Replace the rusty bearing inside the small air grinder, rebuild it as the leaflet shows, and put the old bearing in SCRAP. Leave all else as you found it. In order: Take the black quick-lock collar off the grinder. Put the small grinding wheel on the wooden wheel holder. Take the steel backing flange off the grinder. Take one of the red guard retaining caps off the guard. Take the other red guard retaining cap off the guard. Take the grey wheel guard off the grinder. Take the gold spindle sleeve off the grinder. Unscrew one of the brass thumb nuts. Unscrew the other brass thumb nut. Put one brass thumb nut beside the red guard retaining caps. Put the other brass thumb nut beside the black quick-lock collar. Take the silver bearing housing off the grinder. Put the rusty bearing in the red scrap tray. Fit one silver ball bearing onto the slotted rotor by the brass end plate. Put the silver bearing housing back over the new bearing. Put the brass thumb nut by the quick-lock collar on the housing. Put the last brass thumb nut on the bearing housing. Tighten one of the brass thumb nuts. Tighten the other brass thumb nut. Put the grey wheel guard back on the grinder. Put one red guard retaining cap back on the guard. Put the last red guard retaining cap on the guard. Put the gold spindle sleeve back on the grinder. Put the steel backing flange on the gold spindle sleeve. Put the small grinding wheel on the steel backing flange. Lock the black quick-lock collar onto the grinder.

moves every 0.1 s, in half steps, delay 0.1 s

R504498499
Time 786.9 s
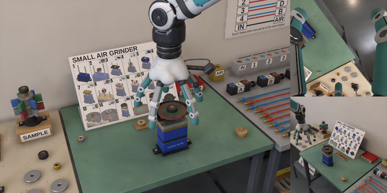C532 R509615424500600500407500463158t500410647i585472647m553573647r447573647l415472647e583504373

B503503500
B509510500
B518521500
B526531501
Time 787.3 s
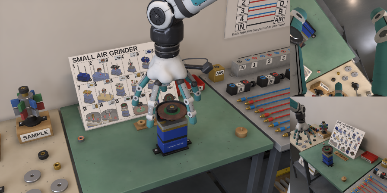C532 R505614426500600500407500463158t500410647i585472647m553573647r447573647l415472647e578504375

B533539501
B538544501
B541547501
B542547501
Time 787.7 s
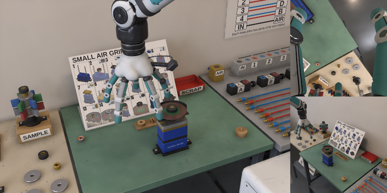C532 R481615434500600500407500463158t500410647i585472647m553573647r447573647l415472647e555504382

B540546501
B536541501
B530535501
B523526501
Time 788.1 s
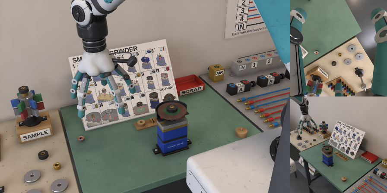C532 R458615441501600500407500462158t500410647i585472647m553573647r447573647l415472647e533504390

B514517500
hold
hold
hold
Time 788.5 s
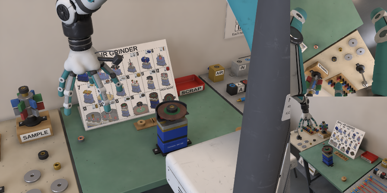C532 R453615443500600500407500463158t500410647i585472647m553573647r447573647l415472647e528504391

hold
hold
hold
hold
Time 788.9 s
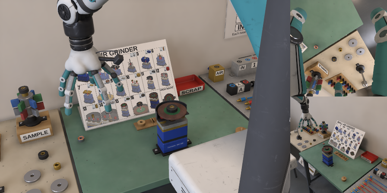C532 R453615443500600500407500462158t500410647i585472647m553573647r447573647l415472647e527504392

hold
hold
Ri505498498l495498498
R502498499i514496493l486496493
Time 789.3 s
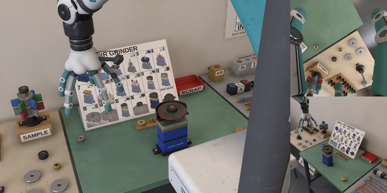C532 R453615443500600500407500462158t500410647i586472646m553573647r447573647l414472646e527504392

Ri518494490l482494490
Ri520494486l480493486
Ri516495488l484495488
hold
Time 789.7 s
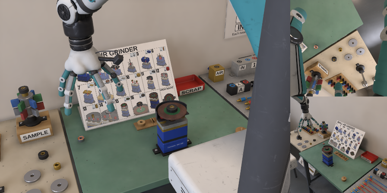C532 R453615443500600500407500463158t500410647i607465634m553573647r447573647l393465634e527504392

hold
hold
R520496507500504500500t500502500m499498500r501498500
R541498516500508500500t500505500m497496500r503496500
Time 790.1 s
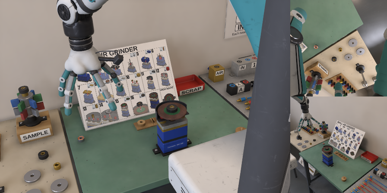C532 R454615443501600500407500463158t500411647i613464629m553572647r447572647l387464630e528504392

R563510529500512500500t500509500m495493500r505493500
R579526535500518500500t500510500m494492500r506492500
R589536540500522500500t500510500m494491500r506491500
R592538541500524500500t500508500m494491500r506491500
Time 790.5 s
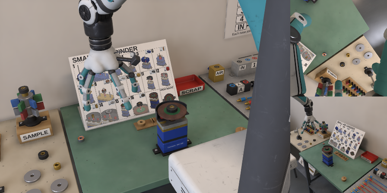C532 R469620451500600500403500475140t500422647i613464629m546563647r454563647l387464629e534502394

R594538540500524500500t500506500m494491500r506491500
R594538540502524499500t500505500m493491500r507491500
R594536540502526499500t500505500m493491500r507491500
R594534540502526499500t500507500m493491500r507491500
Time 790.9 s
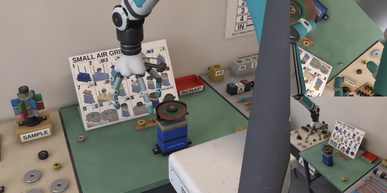C532 R489628460500600500400500494117t500430647i613464629m538552647r462552647l387464629e539502398

R594534542500524500500t500508500m493491500r507491500
R593534543500522500500t500508500m493491500r507491500
R587534539502520499500t500508500m493491500r507491500
R574532533502516499500t500508500m493491500r507491500
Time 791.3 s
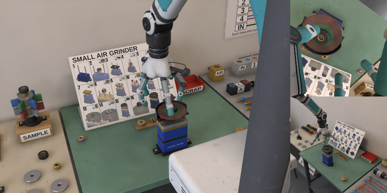C532 R508636469499600500401499510094t500439647i613464629m530542647r470542647l387464629e544503404

R549530519502510499500t500508500m493490500r507490500
R525528509502506499500t500509500m493490500r507490500
R512518502t500510500m497495500r503495500
Rt500511500m497495500r503495500
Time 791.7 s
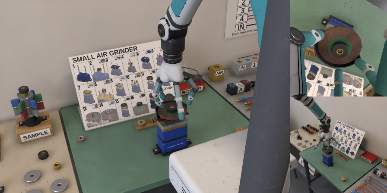C532 R515642472500600500401500516069t500450647i613464629m523531647r477531647l387464629e545505408

Rt500511500m498497500r502497500
Rt500511500
Rt500505498m496495498r504495498
Rt500513495i497501502m492489495r508489495l503501502
